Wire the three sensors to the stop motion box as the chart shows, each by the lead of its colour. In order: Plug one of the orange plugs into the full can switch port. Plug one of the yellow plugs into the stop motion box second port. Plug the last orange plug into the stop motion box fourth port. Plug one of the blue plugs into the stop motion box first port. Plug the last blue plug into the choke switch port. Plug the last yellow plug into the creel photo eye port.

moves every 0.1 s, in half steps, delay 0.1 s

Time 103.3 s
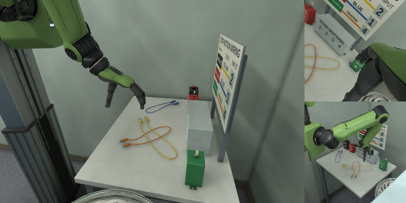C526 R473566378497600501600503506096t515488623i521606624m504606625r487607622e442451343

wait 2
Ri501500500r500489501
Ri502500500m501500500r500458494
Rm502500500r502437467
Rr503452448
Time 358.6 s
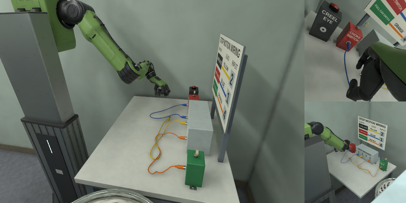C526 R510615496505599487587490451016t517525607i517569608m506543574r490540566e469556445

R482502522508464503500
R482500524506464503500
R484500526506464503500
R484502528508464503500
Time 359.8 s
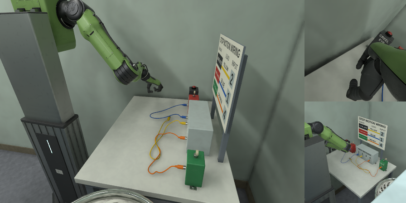C526 R499618520497599513597499522016t517525607i517569608m506543574r490540566e466555436

R489508539514492505500
R493508529512496503500
R495506516
hold
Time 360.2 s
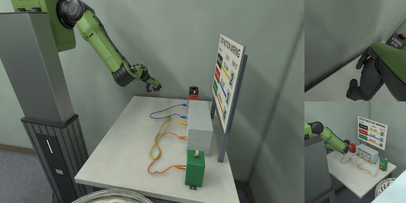C526 R497620527494598521596500526016t517525607i517569608m506543574r490540566e464558438

R500500500500500500500
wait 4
R502498500
hold
hold
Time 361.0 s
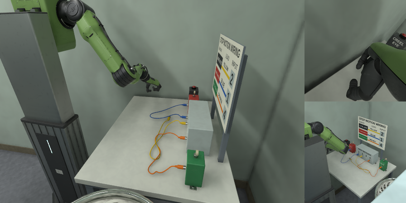C526 R498619527495598521597500526016t517525607i517569608m506543574r490540566e464558438

hold
B501500497
B502500487
B504500472
B507500456
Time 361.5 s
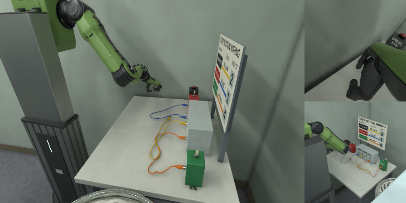C526 R499619525495598521597500524016t517525607i517569608m506543574r490540566e463558436

R502500498 B509500444
B511499434
B512499428
R500500498 B513499425
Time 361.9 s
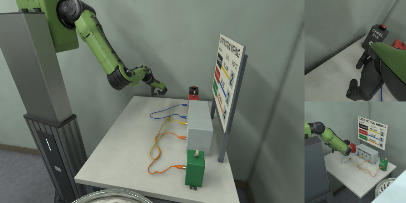C526 R510619506499598521600500507016t517525607i517569608m506543574r490540566e459557423

B512499426
B512499428
B510499435
B509499445
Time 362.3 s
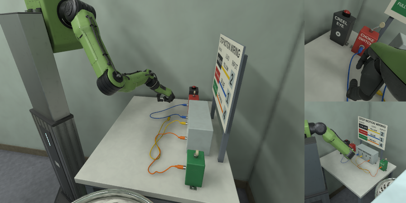C526 R518620480503598521599500486016t517525607i517569608m506543574r490540566e451557410

R500500502500500500500 B507500457
B505500470
B503500485
R500498502
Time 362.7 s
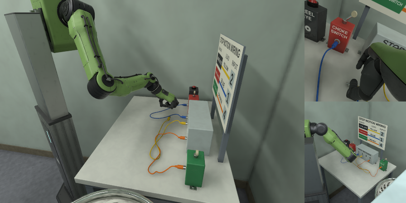C526 R520620465506598521597500474016t517525607i517569608m506543574r490540566e446557405

hold
hold
hold
R502510504
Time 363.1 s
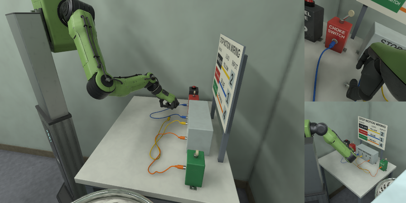C526 R520620465506598521597500474016t517525607i517569608m506543574r490540566e446558405

R505520510502500502500
R507528515502500504500
R510530517
R508528519502498504500
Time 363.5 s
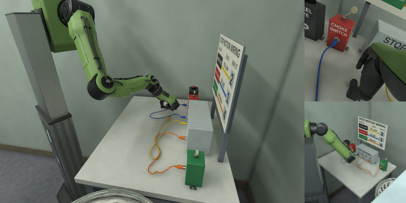C526 R521624468504597522597502474016t517525607i517569608m506543574r490540566e446561411

R504522518
R503512512
hold
R500500500
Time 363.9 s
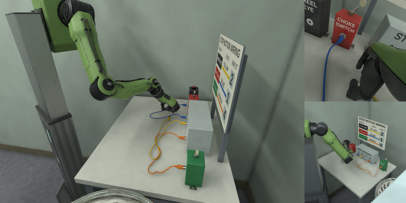C526 R522628471502597523597504475016t517525607i517569608m506543574r490540566e445564414

hold
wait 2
R500504500
R500518500e500518500
R500534500e500536500
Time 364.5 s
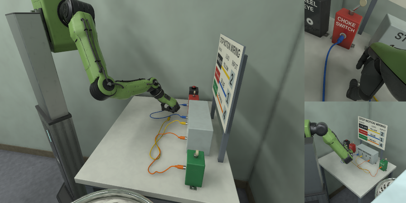C526 R522630471502597523597504475016t517525607i517569608m506543574r490540566e445565414

R498540500e500542498
R500532500e500534500
R500518500
hold
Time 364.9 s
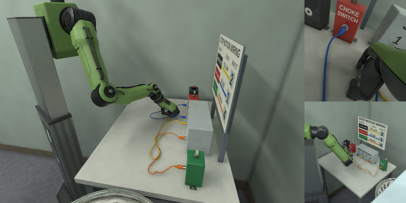C526 R522636470502597523597504475016t517525607i517569608m506543574r490540566e445572414

hold
hold
hold
R498500500
R498500496
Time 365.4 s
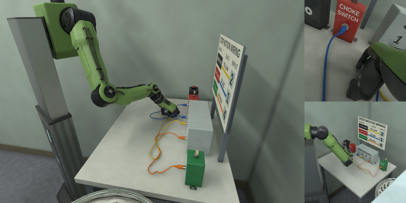C526 R522636470502597523597504475016t517525607i517569608m506543574r490540566e445572414

R495500490
R497500488
R497500488
R497500490
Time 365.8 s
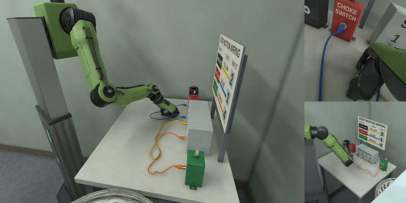C526 R522636468503597523597503475016t517525607i517569608m506543574r490540566e445571412

R497500490
R497500488500500500500
R495500486
R495500486500500500500
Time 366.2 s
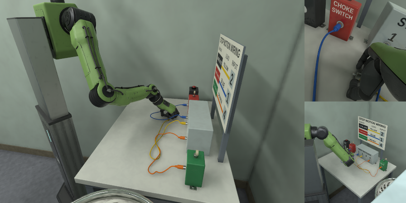C526 R521636466503597523597503475016t517525607i517569608m506543574r490540566e445569410

R497500488
R497500490
R495500490500500500500
R495498488
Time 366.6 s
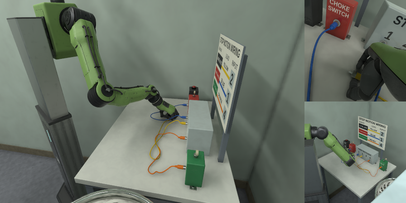C526 R520636463503597523597502475016t517525607i517569608m506543574r490540566e444568407

R497498488
R497500488
R497500492500500500500
R498500496
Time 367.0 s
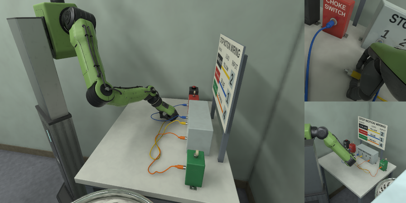C526 R519636461504597522597502475016t517525607i517569608m506543574r490540566e444566405

hold
Rr500499500
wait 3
R500502500r500501500
R502504500
R502504500
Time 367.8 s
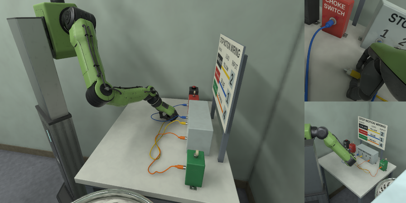C526 R519637461504597522597502475016t517525607i517569608m506543574r490540566e444566405

R500504500
R500504500
R500504500
hold
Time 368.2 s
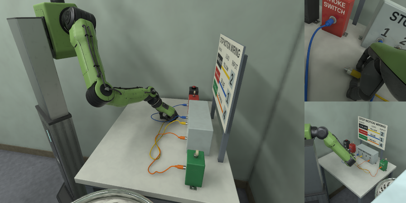C526 R520638461504597523597502475016t517525607i517569608m506543574r490541566e444567406

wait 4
R500502500500500500500
Rt500501500
R500500500
hold
hold
hold
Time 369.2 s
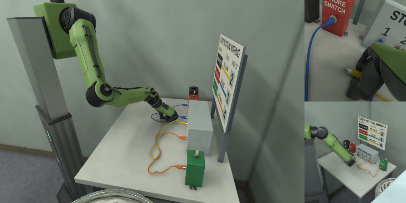C526 R519638461503597523597503475015t517525606i517569608m506543574r490541566e444567406

Rt499499500
hold
Rt500502500i500498500
Rt500504500i500495500
hold
Rt500503500i500495500
Rt500502500i500495500
Rt500502500i500495500
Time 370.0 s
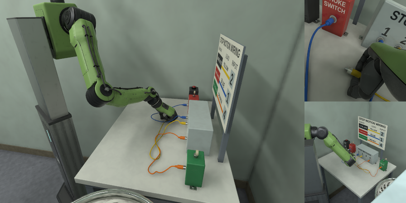C526 R520638461503597523597503475008t517530606i518563608m506543574r490541566e444567406

Rt501503500i501495500
Ri501495500
Rt500503500i500497500
Rt500502499i500497498
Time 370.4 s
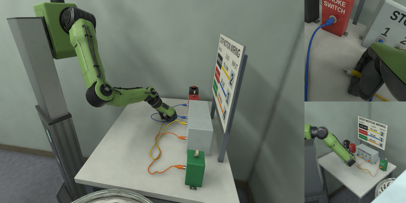C526 R520638461503597523597502475003t518532606i519558608m506543574r490541566e444567406

Rt500506498i501494497m500500498r500500497
Rt501508496i502491495m500500497
Rm500500497r500500497
Rt501508497m500500497r500500497
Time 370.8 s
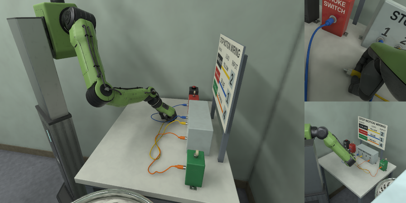C526 R520638461503597523597502475001t518533606i519557608m506543571r490541563e444567406

Rt501508496i501491495m500500497r500500497
R499494506502502500500t501510495i502489494m500500497r500500497
R499486514504504500500t501511495m500500497r500501497
R502480520506508499500m500500497
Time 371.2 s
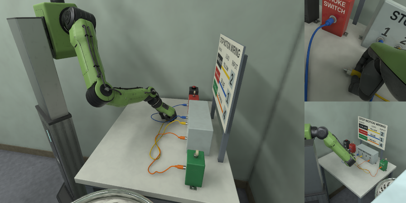C526 R519637462504597523597503474001t518534606i521557608m506543568r490541560e444567406

R504476524508512499500i499489494m500500497r500501497
R505472528512514499500
R507468532514518499500m500501498r500501498
R509468535516520501500
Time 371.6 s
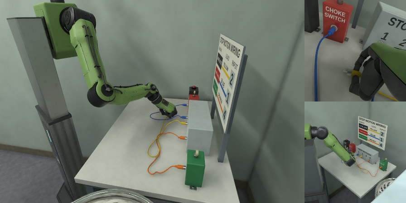C526 R520632467507595530594504466001t517534606i520557608m507543564r490542556e445568408

R510470539516522501500
R510474539516522503500
R510480539516524505500
R509486535514524505500
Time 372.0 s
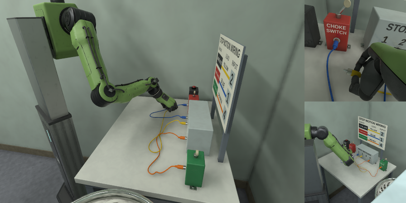C526 R523625476511591539587510452001t517534606i519557608m506544563r490543556e447571415

R511492531512524505500
R510494527513524507500
R508494527513524507500
R508492527511524507500
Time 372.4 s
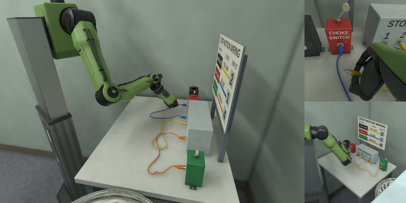C526 R525624483515587546576519438001t517534606i519557608m506544563r490543556e448575423

R508492527511524509500
R508494527511526509500
R508496527509526509500
R508496527507524511500
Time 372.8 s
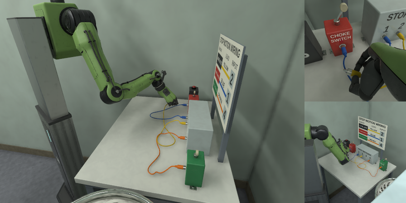C526 R527622489519585550562529428001t517534606i519557608m506544563r490543556e451577432

R508498525507524511500
R508498525507526511500
R508498525507526511500
R510500525505526512500
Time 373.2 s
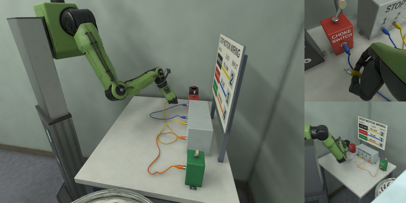C526 R529622494521584551545538419001t517534606i519557608m506544563r490543556e454578442

R510500525505524512500
R510500525503524512500
R508502525503526512500
R510504527505526512500
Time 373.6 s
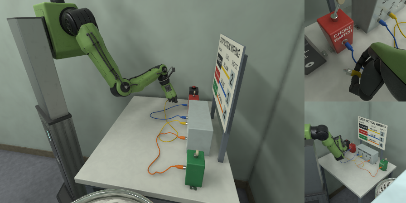C526 R531622500523584550527544414001t517534606i519557608m506544563r490543556e458577452

R511506529505526510500
R513506529505526510500
R513506531505526508500
R513508531507526507500
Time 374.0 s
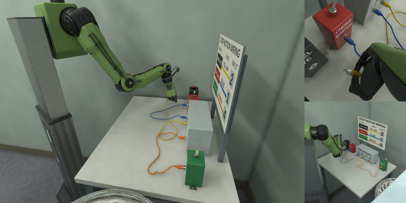C526 R534623506526584548506548413001t517534606i519557608m506544563r490543556e463574462

R515510529507528505500
R517510529508526501500
R518510526508520499500
R518512522508516497500
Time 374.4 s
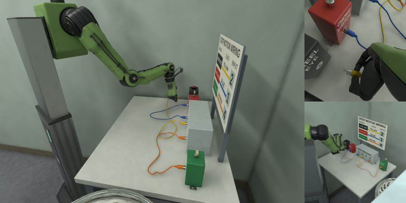C526 R537625512533582547489553416001t517534606i519557608m506544563r490543556e466570470

R514510519506512497500
R507506511504506498500
hold
R500500500
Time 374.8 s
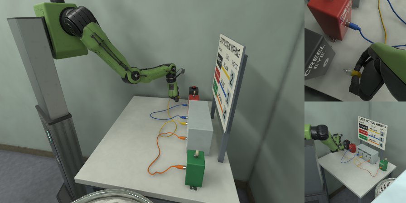C526 R540627516537580548484556419001t517534606i519557608m506544563r490543556e467569472

hold
hold
R504498500498502502500
R510498499
R516498499497504506500
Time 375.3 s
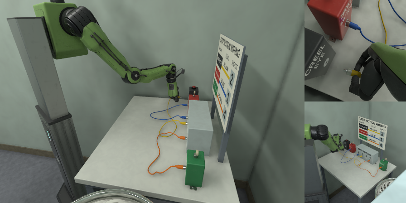C526 R541627515537580547483555419001t517534606i519557608m506544563r490543556e468568473

R520498498495506509500
R522496500495508510500
R522498498495506510500
R520498496497506508500
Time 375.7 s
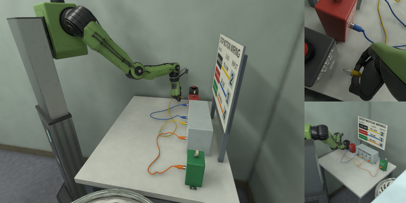C526 R545627515534584543476552418001t517534606i519557608m506544563r490543556e475560479

R518498496497504506500
R514500497498502504500
R512500499
R508500499500500500500
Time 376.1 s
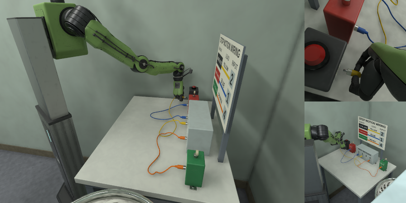C526 R548627514531586541472549418001t517534606i519557608m506544563r490543556e480554482

hold
hold
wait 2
R502500498
hold
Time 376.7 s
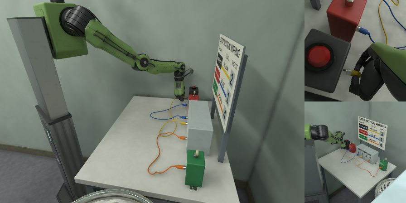C526 R549627514531586541472549418001t517534606i519557608m506544563r490543556e480553482

R502500496498500502500
R502500496
R504500498
R504500500
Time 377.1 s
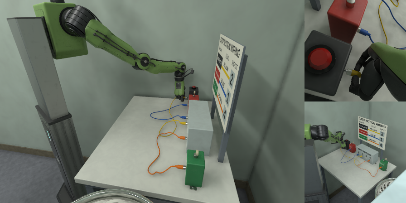C526 R550627513530586540471549417001t517534606i519557608m506544563r490543556e481552482

hold
R502500500500500500500
R504500500
hold
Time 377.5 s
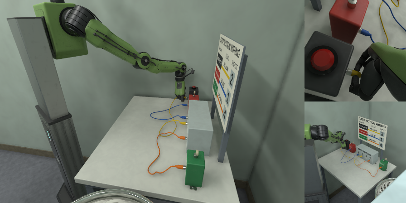C526 R550627513530586541471549418001t516534606i519556608m506544563r490543556e482551483

R504500500
R506500499
hold
R506498499
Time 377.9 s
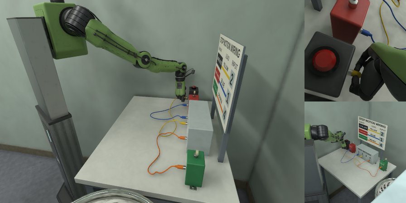C526 R551627513530586541471549418001t516534606i519557608m506544563r490543556e482550483

hold
R506498499
R500500500
hold
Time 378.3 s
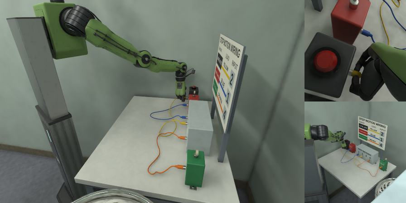C526 R551627513530586541471549418001t516534606i519557608m506544563r490543556e482550483

R500500500500500500500
hold
hold
hold
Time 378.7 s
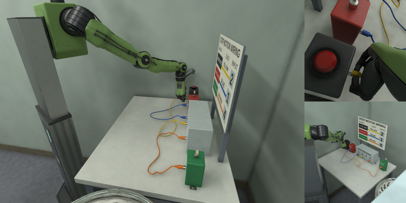C526 R551627513530586541471549418001t516534606i519557608m506544563r490543556e482550483

R502500502
R504500502
R504502502
R506502501502500500500
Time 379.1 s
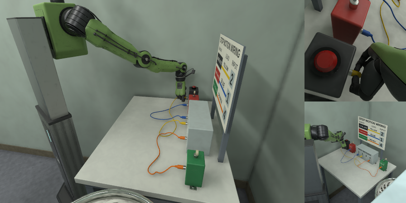C526 R551627513530586541471549418001t516534606i519557608m506544563r490543556e483549483

R508500501
hold
R508498499
hold
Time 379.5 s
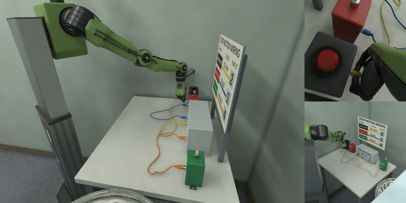C526 R551627514530586541471549418001t516534606i519557608m506544563r490543556e483548484

R510498499
hold
R512498499502500498500
R512498499
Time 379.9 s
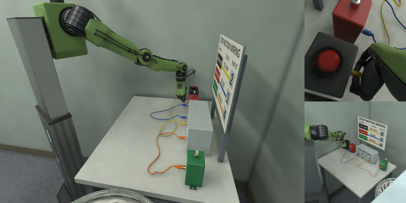C526 R552627514531586541471550418001t516534606i519557608m506544563r490543556e484547484

R514498499
R514496499
R516496499
R516496499502500500500
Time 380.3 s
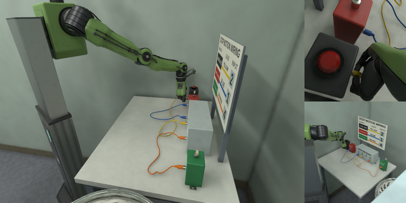C526 R552627513531585542471550418001t515535606i519557608m506544563r490543556e484546485

R516496499
hold
R512498499
R512498499502498500500
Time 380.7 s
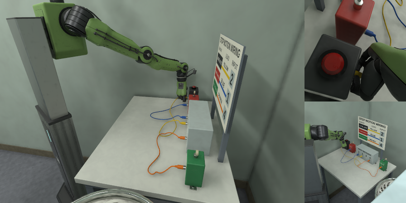C526 R553627513531585542471551419001t515535606i519557608m506544563r490543556e486544485

hold
hold
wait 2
R512498499
hold
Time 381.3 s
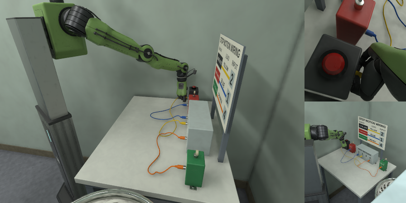C526 R553627513530585543472551419001t515535605i519557608m506544563r490543556e486542486

hold
R510498499
R506498499500500500500
R504498500498500500500
